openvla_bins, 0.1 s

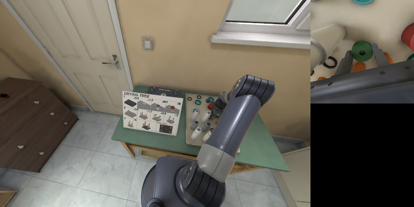R 462 104 850, 0 63 77, 33 -73 60, 47. Base. Head 10 51. Camera 769, 0 -63 -77

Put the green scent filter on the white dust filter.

128 117 115 128 128 128 85 128 128 128 128 128
